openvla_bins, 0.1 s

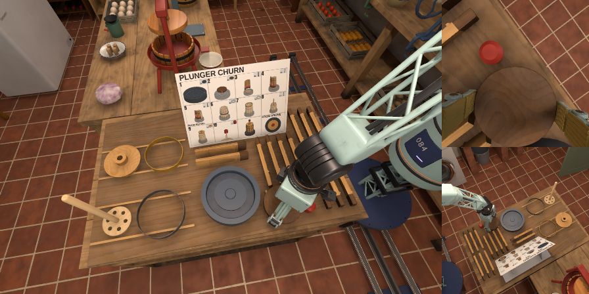R 215 196 720, 2 51 86, -59 71 -40, 131. Camera 1593, -2 -51 -86

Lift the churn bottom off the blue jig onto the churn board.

128 129 130 128 128 128 176
